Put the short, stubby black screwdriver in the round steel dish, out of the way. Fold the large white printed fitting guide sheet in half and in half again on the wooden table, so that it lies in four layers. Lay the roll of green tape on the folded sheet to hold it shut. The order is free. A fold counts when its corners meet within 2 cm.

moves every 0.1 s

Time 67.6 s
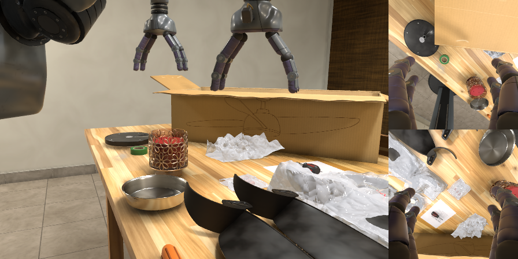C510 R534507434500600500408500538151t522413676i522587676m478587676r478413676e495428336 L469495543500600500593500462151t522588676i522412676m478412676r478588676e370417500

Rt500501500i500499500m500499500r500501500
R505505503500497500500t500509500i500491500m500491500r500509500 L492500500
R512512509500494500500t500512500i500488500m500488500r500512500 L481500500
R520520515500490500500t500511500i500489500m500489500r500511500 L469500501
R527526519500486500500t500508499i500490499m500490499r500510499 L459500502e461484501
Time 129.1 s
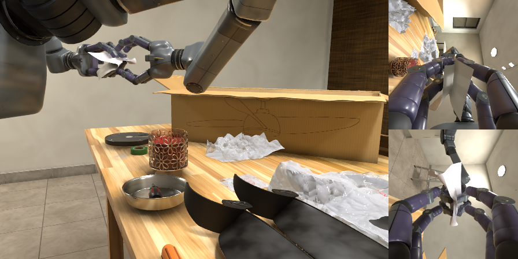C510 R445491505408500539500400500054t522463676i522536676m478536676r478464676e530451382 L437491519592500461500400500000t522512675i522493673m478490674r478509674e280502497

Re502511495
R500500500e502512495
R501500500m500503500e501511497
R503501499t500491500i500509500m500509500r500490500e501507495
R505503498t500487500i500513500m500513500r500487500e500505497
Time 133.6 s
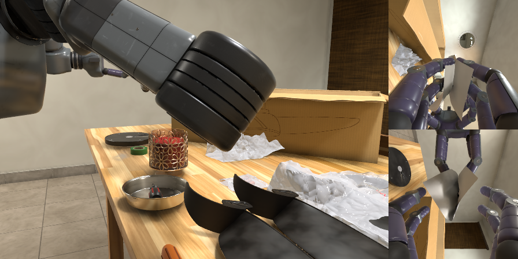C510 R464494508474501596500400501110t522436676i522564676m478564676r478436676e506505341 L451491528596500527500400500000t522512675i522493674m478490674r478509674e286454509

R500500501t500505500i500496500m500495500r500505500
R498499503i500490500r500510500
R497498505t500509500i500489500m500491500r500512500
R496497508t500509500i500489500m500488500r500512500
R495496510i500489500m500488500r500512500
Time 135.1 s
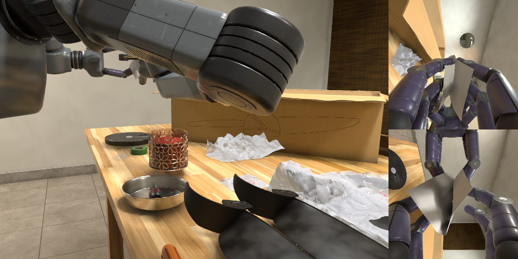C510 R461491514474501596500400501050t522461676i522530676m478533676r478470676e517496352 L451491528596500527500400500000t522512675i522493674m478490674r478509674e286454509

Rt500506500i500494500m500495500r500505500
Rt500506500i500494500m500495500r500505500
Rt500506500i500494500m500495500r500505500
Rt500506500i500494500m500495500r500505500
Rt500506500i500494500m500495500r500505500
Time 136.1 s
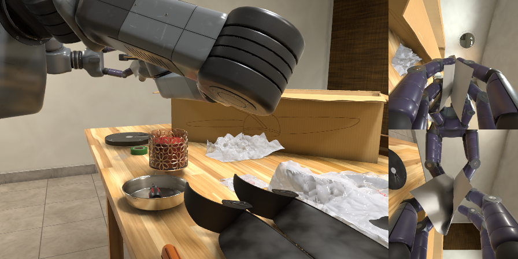C510 R461491514474501596500400500014t522480676i522513677m478518676r478484676e517497352 L451491528596500527500400500000t522512675i522493674m478490674r478509674e286454509

Rt500506500i500494500m500495500r500506500
Rt500506500i500494500m500495500r500506500
Rt500506500i500493500m500495500r500506500
Rt500507500i500493499m500494500r500506500
Rt500507499m500494499r500506499
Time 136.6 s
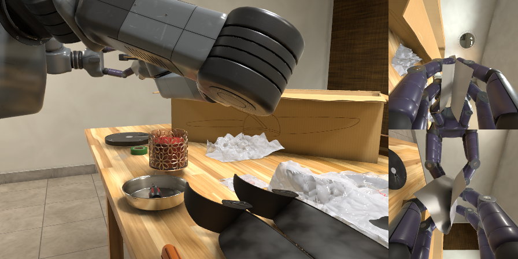C510 R461491514474501596500400500001t523487677i522507678m478512677r478491677e517497352 L451491528596500527500400500000t522512675i522493674m478490674r478509674e286454509

Rt500503499i500496498m500493499r500507499
Rm500492499
Rt499506497i500492496m500494497r500506497
Rt499514494i500480491m500483492r500518491
Rt500521490i500470484m500473485r500528484 Lr500481491
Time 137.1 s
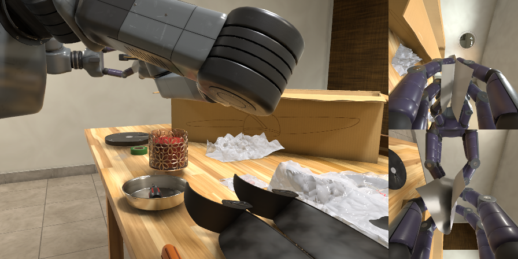C510 R461491514474500597500400500000t522489677i522507677m478511677r478492677e517497351 L451491528596500527500400500000t522512675i522493674m478490674r478509674e286454509

Rt500524488i500465480m500468482r500533481
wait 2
Ri500466480
Lt500493496i500510495m500512494r500488494
Lt500507500i500493500m500495499r500505499
Lt500520501i500476502m500479501r500522501
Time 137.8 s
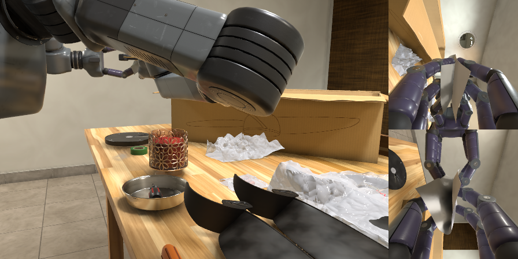C510 R461491514474500596500400500000t522489677i522507677m478511677r478492677e517497351 L451491528596500527500400500004t522514674i522492673m478489673r478509673e286454509

Lt500523502i500471503m500475502r500526502
Lm500479502r500522502
Li500489501m500490501
Lt500501500i500497500
Lt500501500i500498500m500498500r500502500
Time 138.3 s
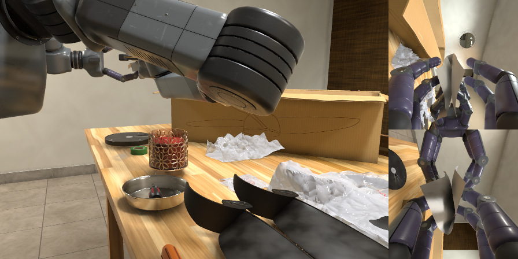C510 R461491514474501596500400500000t522489677i522507677m478511677r478492677e517497352 L451491528596500527500400500051t522535676i522465676m478465676r478535676e286454509

R508500499 L494500507t500504500i500495500m500495500r500505500
R518500497 L485500516
R522503498499498498500 L476501523501502501500
R520507500498495496500 L470503526502505503500
R517514503496491494500e495514501 L473507518502509507500t500501500
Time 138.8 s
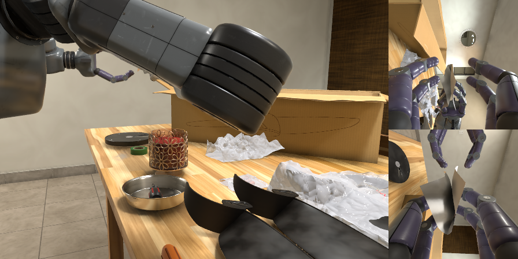C510 R470493513468504595496400503000t522489677i522507677m478511677r478492677e513502347 L440492538598503522504400498059t522539676i522461676m478461676r478539676e276461501

R514520506495488492500e502510509 L482510505504512510500
R512527508494487490500e510501516 L487512497505513511500
R510531510493486490500 L486515496504512512500
R507533510493486491500 L483516497504512513500e493505493
R505533509492486491500 L481516499504512514500
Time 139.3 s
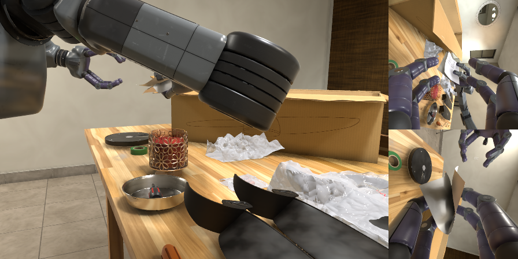C510 R475510518447522582477403511000t522489677i522507677m478511676r478492677e518503356 L431500536597525500525404486060t522540676i522461676m478461676r478539676e269465495

R504529506492487492500 L483516500504510513500
R504523504494490493500e516478520 L487511501504507510500
R504520503495492494500e511487517 L488511501503506509500
R503520502494492494500e506501518 L487511501502506510500
R502520502493491494500e503511520 L486512502502505511500
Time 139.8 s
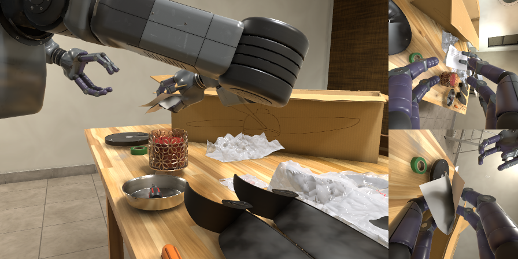C510 R476523519437538567462409516000t522489677i522507677m478510676r478492677e525496368 L422508536589544490541412477060t522540676i522461676m478461676r478539676e268465494

R502521503493490494500e500519523 L485513504503505512500
R502522502492489493500e498524527 L483515504504506514500
R501524502490487491500e499520531 L481516506504506516500
R503522501489487491500e501512534 L479515508504505517500
R505518500489487491500r500533480 L478514509504504518500
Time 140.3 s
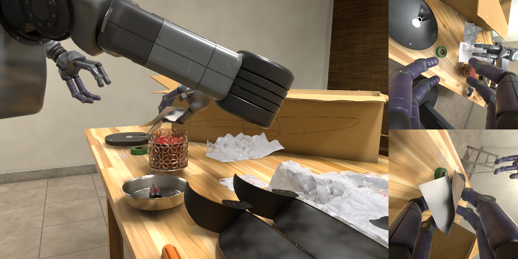C510 R477537519430557544446418520000t522489677i522507677m478510676r478492677e524507383 L411517539572568485561428466060t522540676i522461676m478461676r478539676e270463495

R506515499489488491500 L476512510504503518500
R506511498489489492500 L475510511504502518500
R506508498491491493500 L474508512504502518500
R504506499494494495500 L473507513504501519500t500501500i500498500m500498500r500502500e508490507
R502503499496497497500 L472505513504500519500t500505500i500495500m500495500r500505500e509488507
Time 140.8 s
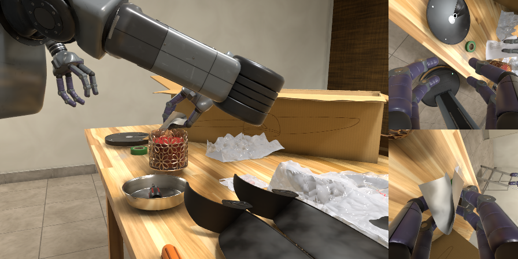C510 R480542518432570522433429522000t522489677i522507677m478510676r478491677e524508397 L395523546544589489580455460061t522540676i522460676m478460676r478540676e272459498

L472501513504500518500m500495500e508489506
L470498514504499518500
L469495514504498519500
L470494514504498518500
L472494513504497516500
